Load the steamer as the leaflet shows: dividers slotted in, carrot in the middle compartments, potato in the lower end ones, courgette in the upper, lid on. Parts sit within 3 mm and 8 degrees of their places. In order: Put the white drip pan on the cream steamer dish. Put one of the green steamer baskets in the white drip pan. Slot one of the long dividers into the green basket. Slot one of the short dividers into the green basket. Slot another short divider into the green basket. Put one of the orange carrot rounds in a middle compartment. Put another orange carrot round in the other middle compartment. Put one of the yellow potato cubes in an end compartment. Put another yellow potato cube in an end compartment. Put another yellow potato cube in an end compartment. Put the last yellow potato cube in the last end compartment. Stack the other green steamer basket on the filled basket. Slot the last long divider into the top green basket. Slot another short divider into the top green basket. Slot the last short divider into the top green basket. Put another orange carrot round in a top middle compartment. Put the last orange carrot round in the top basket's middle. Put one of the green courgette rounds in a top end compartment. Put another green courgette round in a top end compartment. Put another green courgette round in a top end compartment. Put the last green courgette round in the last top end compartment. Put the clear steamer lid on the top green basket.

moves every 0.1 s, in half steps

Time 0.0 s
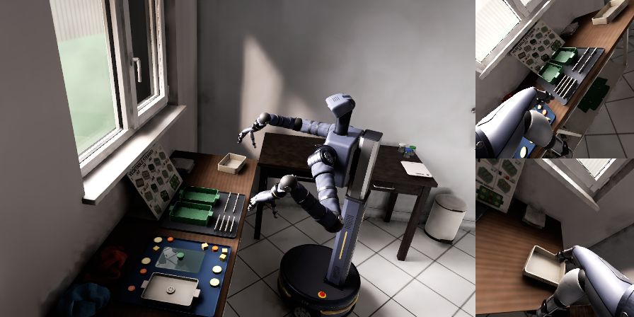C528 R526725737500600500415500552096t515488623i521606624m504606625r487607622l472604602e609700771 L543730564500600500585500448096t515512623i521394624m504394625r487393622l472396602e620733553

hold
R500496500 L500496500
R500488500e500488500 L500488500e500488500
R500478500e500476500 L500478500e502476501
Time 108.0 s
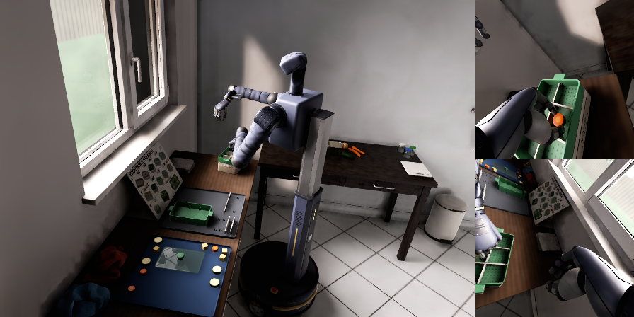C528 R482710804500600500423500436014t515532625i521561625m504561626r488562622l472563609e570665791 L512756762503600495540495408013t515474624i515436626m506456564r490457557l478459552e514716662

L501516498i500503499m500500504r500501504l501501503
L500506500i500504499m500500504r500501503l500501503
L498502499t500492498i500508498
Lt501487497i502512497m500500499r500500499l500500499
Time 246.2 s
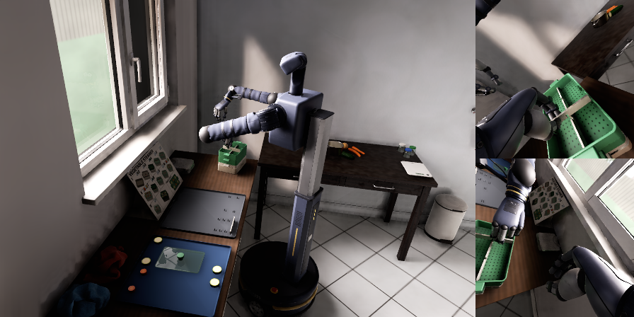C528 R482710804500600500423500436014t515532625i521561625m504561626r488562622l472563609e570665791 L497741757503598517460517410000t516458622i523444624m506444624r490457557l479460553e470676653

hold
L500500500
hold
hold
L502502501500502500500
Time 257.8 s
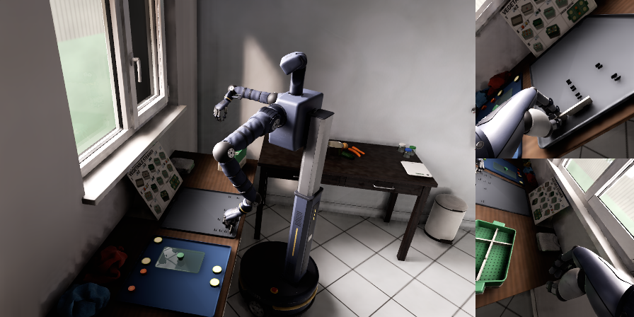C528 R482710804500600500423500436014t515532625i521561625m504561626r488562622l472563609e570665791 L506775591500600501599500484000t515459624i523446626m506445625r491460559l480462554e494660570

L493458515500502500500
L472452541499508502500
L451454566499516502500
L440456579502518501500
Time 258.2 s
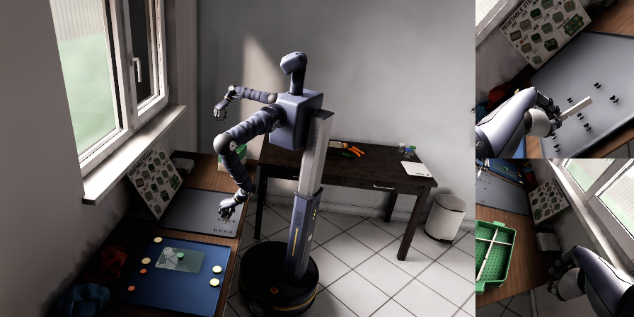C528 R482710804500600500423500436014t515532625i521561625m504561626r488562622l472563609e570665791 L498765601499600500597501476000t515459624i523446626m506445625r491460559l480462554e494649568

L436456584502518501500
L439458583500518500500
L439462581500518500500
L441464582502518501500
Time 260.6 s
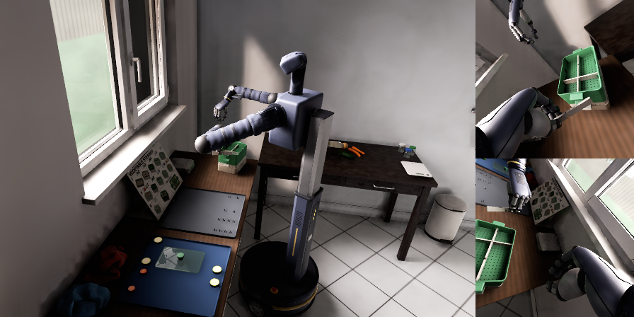C528 R482710804500600500423500436014t515532625i521561625m504561626r488562622l472563609e570665791 L483735727501600505514505401000t515459624i523446626m506445625r491460559l480462554e468675620

L544494597502532501500
L543494599502532501500
L542494601503532499500
L543494605503532499500e510490609
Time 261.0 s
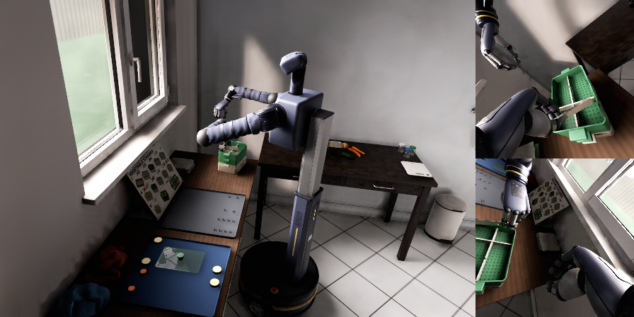C528 R482710804500600500423500436014t515532625i521561625m504561626r488562622l472563609e570665791 L493733749502600505489506401000t515459624i523446626m506445625r491460559l480462554e468676643

L544498603502532501500e520488612
L541500598502532501500
L537502586503528499500
L526508561503520499500
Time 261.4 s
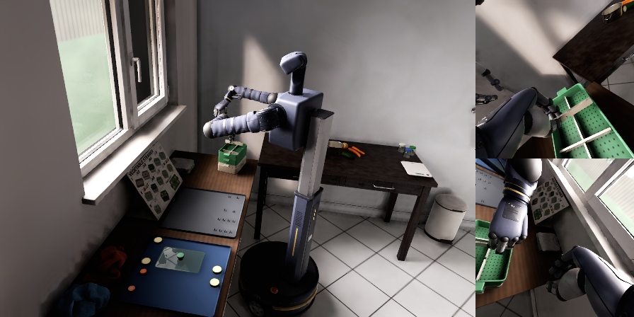C528 R482710804500600500423500436014t515532625i521561625m504561626r488562622l472563609e570665791 L500734768504600505469506405000t515459624i523446626m506445625r491460559l480462554e474674666

L513512536502512501500
L505510516502506501500
hold
L500500500
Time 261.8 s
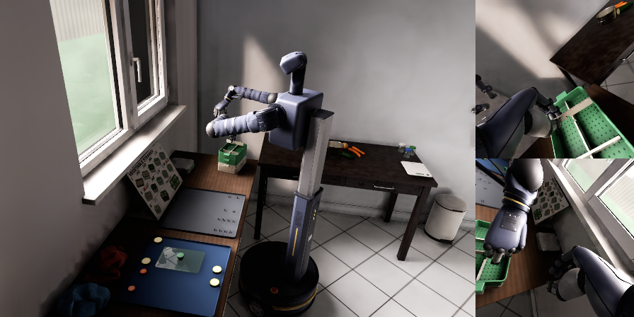C528 R482710804500600500423500436014t515532625i521561625m504561626r488562622l472563609e570665791 L502736773504600506463507407000t515459624i523446626m506445625r491460559l480462554e478676672

hold
hold
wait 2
L498502499505498504500
L497508501509498505500
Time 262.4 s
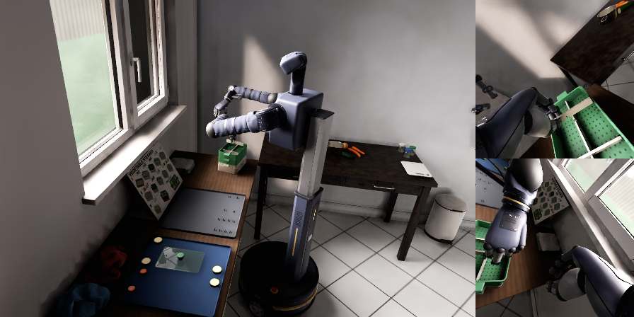C528 R482710804500600500423500436014t515532625i521561625m504561626r488562622l472563609e570665791 L502736774503600507464508407000t515459624i523446626m506445625r491460559l480462554e477676671

L498512499
L499514497
L503512499
L507510498
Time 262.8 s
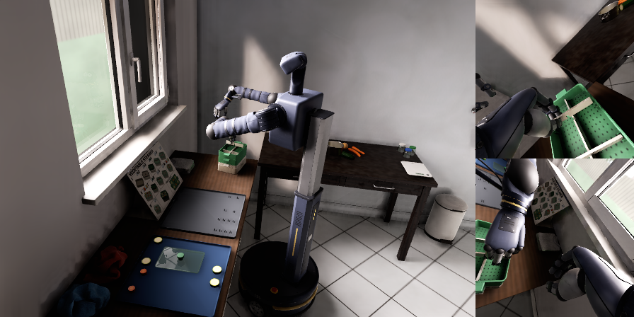C528 R482710804500600500423500436014t515532625i521561625m504561626r488562622l472563609e570665791 L502738773502600510464510407000t515459624i523446626m506445625r491460559l480462554e478678670

L505510497
L501512498
L498510499
L498508499501498498500
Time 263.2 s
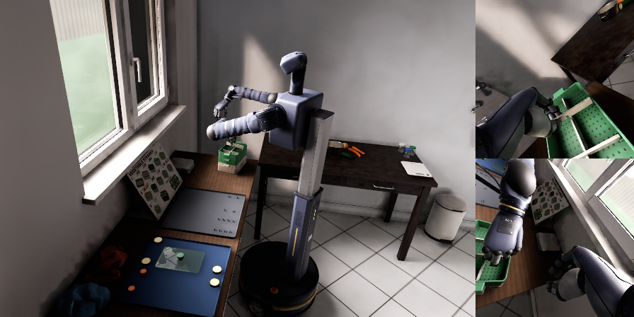C528 R482710804500600500423500436014t515532625i521561625m504561626r488562622l472563609e570665791 L503741773502600510464510407000t515459624i523446626m506445625r491460559l480462554e478679670

L499504502
L499502502
hold
hold
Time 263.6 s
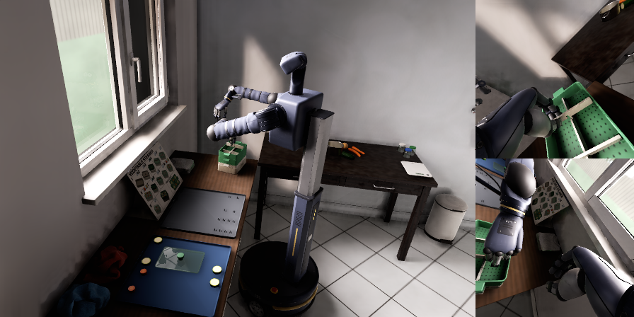C528 R482710804500600500423500436014t515532625i521561625m504561626r488562622l472563609e570665791 L502742773502599510465510407000t515459624i523446626m506445625r491460559l480462554e479680670

hold
L503502499497502501500
L503504499
L502506501
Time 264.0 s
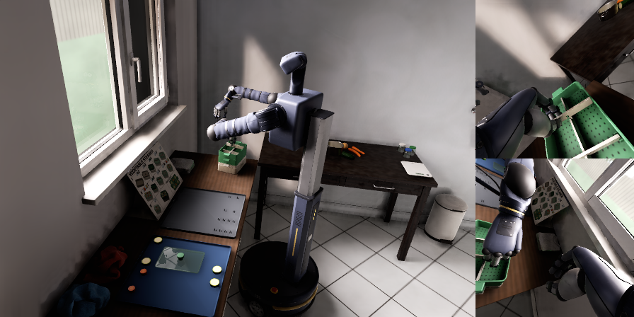C528 R482710804500600500423500436014t515532625i521561625m504561626r488562622l472563609e570665791 L503742773502600509464509407000t515459624i523446626m506445625r491460559l480462554e479680671

L500508500
L500508500
L498510499499500497500
L498514499497500495500
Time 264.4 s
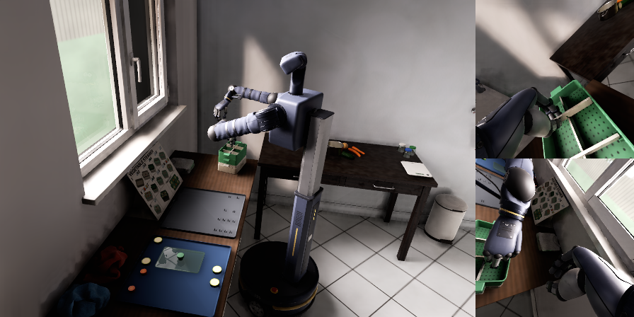C528 R482710804500600500423500436014t515532625i521561625m504561626r488562622l472563609e570665791 L502744773503600508464509407000t515459624i523446626m506445625r491460559l480462554e480681671

L500516500496500492500
L499516502498500493500
L497514501
L498510499500500500500e501498504
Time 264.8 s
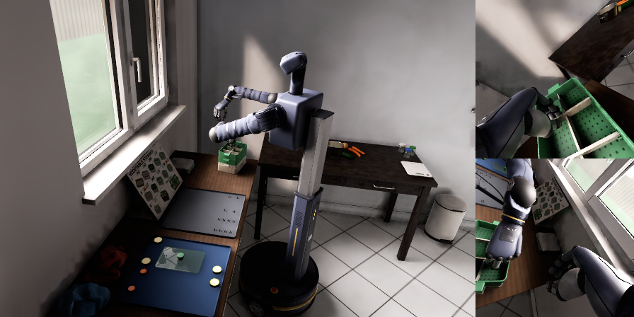C528 R482710804500600500423500436014t515532625i521561625m504561626r488562622l472563609e570665791 L502748773507600507465509407000t515459624i523446626m506445625r491460559l480462554e482683672

hold
L500500500
hold
hold
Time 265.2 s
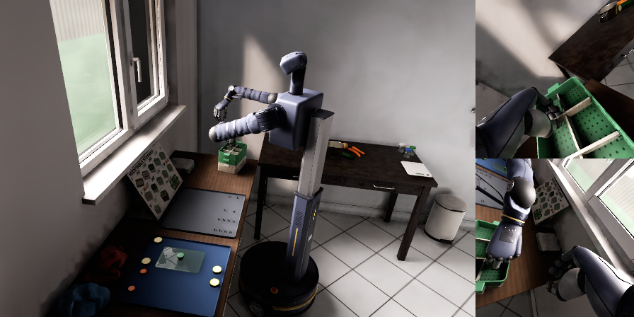C528 R482710804500600500423500436014t515532625i521561625m504561626r488562622l472563609e570665791 L502748774507600507465509407000t515459624i523446626m506445625r491460559l480462554e482682672

R508476513500508500500 Lt502486495i498508497m500506497l500500501
R516450528500514500500 Lt501495499i499503499m500502499l500500501
R520430542500518500500 Lt500501500i500499500m500499500l501500500
R524422548500522500500 L502498501t500502500i500498500m500498500l500500499
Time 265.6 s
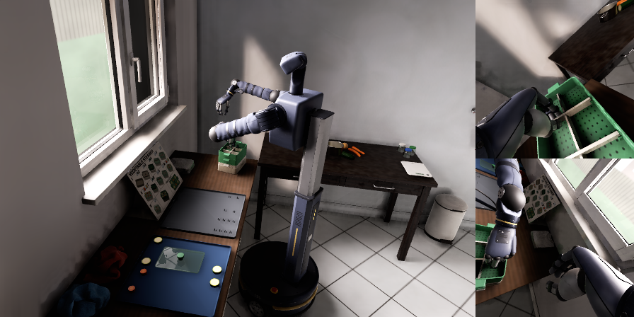C528 R485699811500600500416500445014t515532625i521561625m504561626r488562622l472563609e573662794 L502748774507600507465509407002t515461625i523445626m506444625r491460559l479462554e482682672

R524418548500524500500 L500478500t500503500i500497500m500497500
R524420548500524500500 L501454496t500504500i500496500m500496500
R524420548500524500500 L493442477500494500500t500509499i500491499m500492500r500500502l500500502
R526420549500522500500 L485446451500488500500i501493499m500494500r500499505l500499504
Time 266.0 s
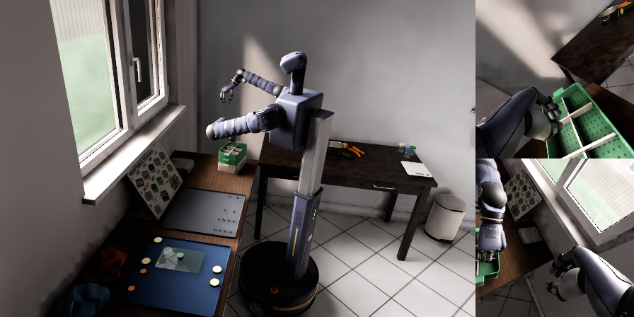C528 R491681823500600500408500461014t515532625i521561625m504561626r488562622l472563609e578654798 L501739770506600507468509406014t515467624i523439626m506438625r491460559l479462554e478678669

R523424546500522500500 L475460424499482502500t500505500
R520432540500520500500 L469476403497478501500r500500504l500500502
R515448530500514500500 L467482396498476499500l500500502
R508466520501508498500 L466484398498476499500r500500502e473486396
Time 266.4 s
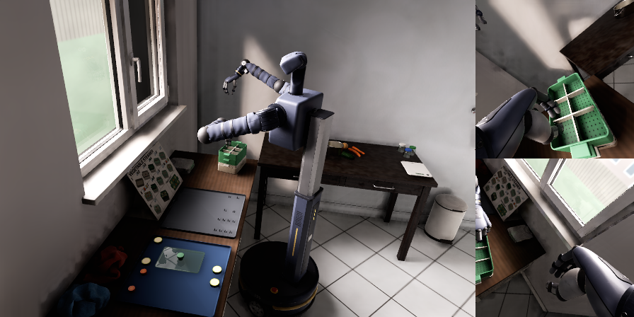C528 R495668830500600499404499473014t515532625i521561625m504561626r488562622l472563609e579645799 L495733749504600507484508402020t515470625i524436625m506436625r491460564l478462558e469675649

R503484511503504499500 L466484400498476499500
R501494504502502501500 L466484400498476499500r499500502l500499501
R501498503 L468484399498476499500
L469482397497474501500
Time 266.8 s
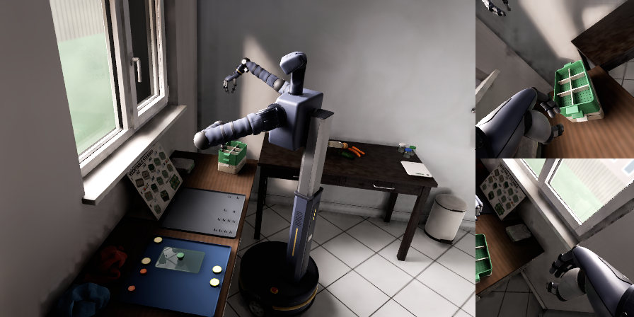C528 R495666832500600500403500475014t515532625i521561625m504561626r488562622l472563609e579644799 L487729727502600508503507400020t515470625i524436625m506436625r490460566l478461559e466672625

L469484397496474501500
L468484399496476499500
L469486397498476499500l501500500
L468486394497476501500e532454399
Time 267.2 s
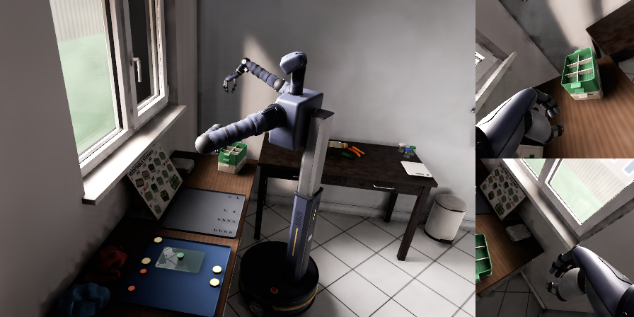C528 R495666832500600500403500475014t515532625i521561625m504561626r488562622l472563609e579644799 L480726704501600506522506403020t515470625i524436625m506436625r490460566l479461559e471666602

L466484394498476499500
L465484396498476499500
L467484396496476499500
L469484397496476499500
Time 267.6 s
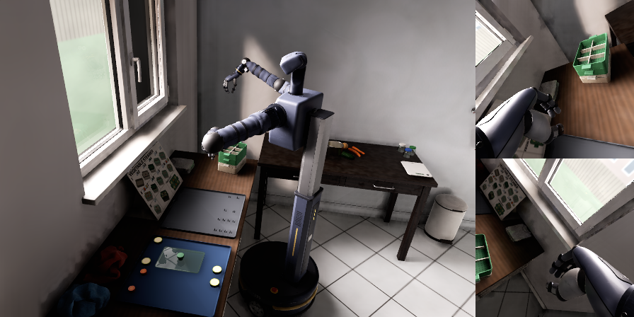C528 R495666832500600500403500475014t515532625i521561625m504561626r488562622l472563609e579644799 L473722680500600505540504408020t515470625i524436625m506436625r490460566l479461559e481654581

L468484399498476499500
L468484399498474499500
L471486398498474499500
L471488396498476499500e575442451
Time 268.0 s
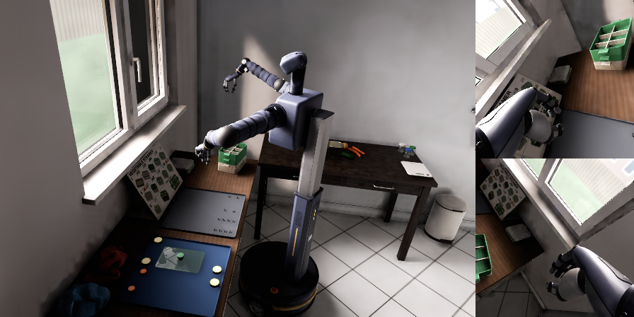C528 R495666832500600500403500475014t515532625i521561625m504561626r488562622l472563609e579644799 L466719658500600504557503418020t515470625i524436625m506436625r490460566l479461559e497640566

Re504494501 L473490396497476501500e574448461
L478490396498474499500e573450470
L485490392498474499500
L490490389498476499500
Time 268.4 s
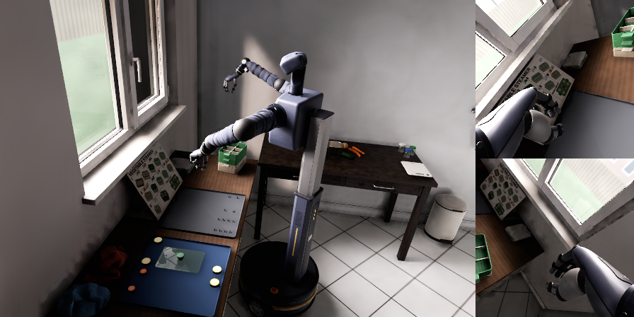C528 R495666832500600500403500475014t515532625i521561625m504561626r488562622l472563609e579643799 L462716634499600503572503430020t515470625i524436625m506436625r490460566l479461559e514628558

L496492391496476499500
R500500500 L497494394496474499500
L500494392498474499500
L501494391498476499500
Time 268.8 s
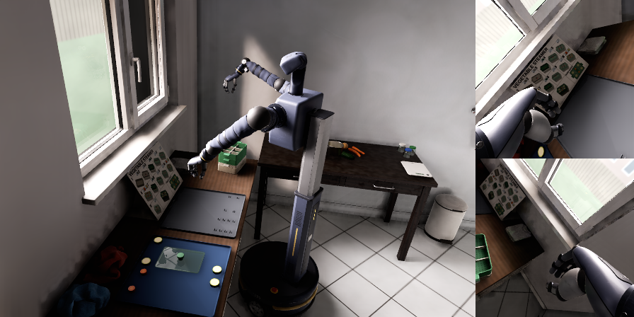C528 R495666832500600500403500475014t515532625i521561625m504561626r488562622l472563609e579643799 L462715610499600501584501445020t515470625i524436625m506436625r490460566l479461559e527615558

L501496391499476497500
L499496396499476497500
L497496419498480499500
L499496445498486499500
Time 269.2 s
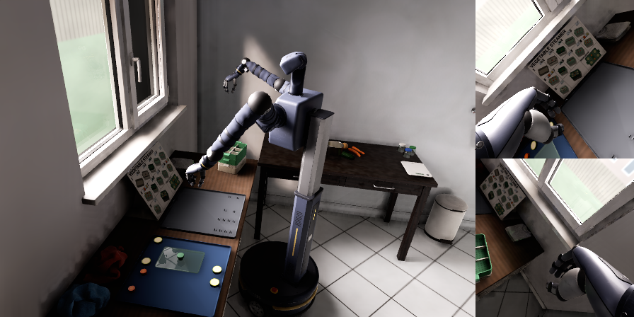C528 R495666832500600500403500475014t515532625i521561625m504561626r488562622l472563609e579643799 L462714590500600500591500460020t515470625i524436625m506436625r490460566l479461559e527602564

L501498471
L501498490
hold
L500500500
hold
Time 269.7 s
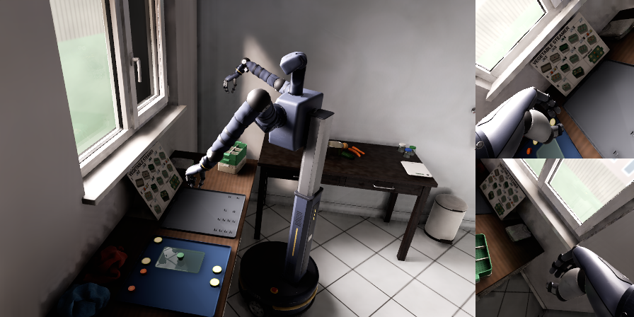C528 R495666832500600500403500475014t515532625i521561625m504561626r488562622l472563609e579643799 L462713587500600500592500461020t515470625i524436625m506436625r490460566l479461559e526600566

B500500496
B500500488
B500500479
R503500503 L501498504 B500500471
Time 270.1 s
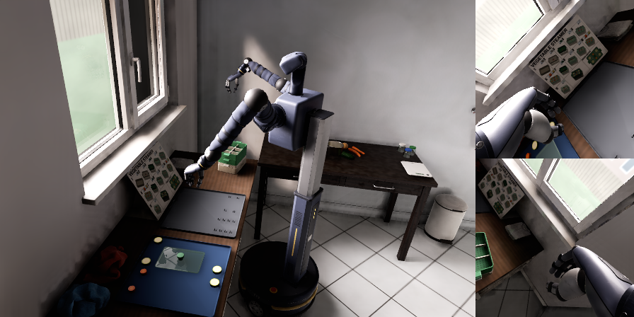C528 R500666834500600500402500478014t515532625i521561625m504561626r488562622l472563609e583643799 L459714591500600500591500458020t515470625i524436625m506436625r490460566l479461559e523600568

L501498504 B500500463
R503500503 B500500455
L499500502 B500500449
B500500443
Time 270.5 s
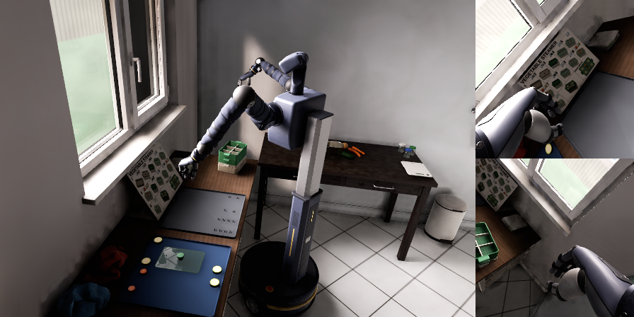C528 R524666845500600500400500491014t515532625i521561625m504561626r488562622l472563609e601643799 L450714610500600500584500446020t515470625i524436625m506436625r490460566l479461559e510600578

R503500499 B500500437
B500500431
R504500501 B501500427
L501498503 B501500424
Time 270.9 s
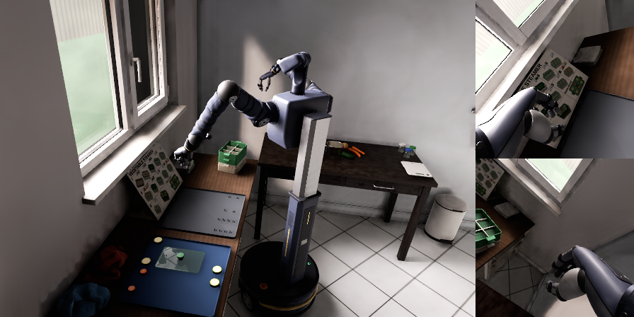C528 R557666854500600500400500509014t515532625i521561625m504561626r488562622l472563609e628643794 L442714636500600500573500432020t515470625i524436625m506436625r490460566l479461559e494600597

B500500421
B500500420
B500500419
B500500419
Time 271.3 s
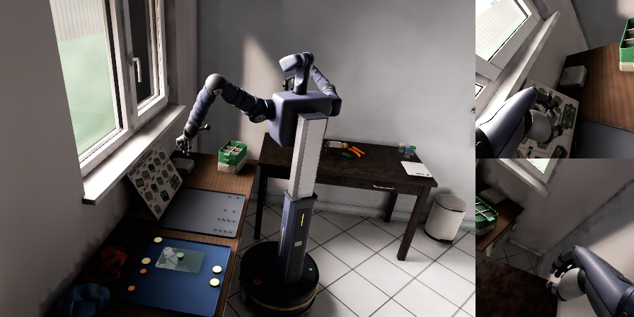C528 R603666858500600500405500533014t515532625i521561625m504561626r488562622l472563609e658643782 L439714674500600500555500416020t515470625i524436625m506436625r490460566l479461559e479600623

R502500501500502500500 B501500419
B501500421
R500500500 B500501424
B500501427
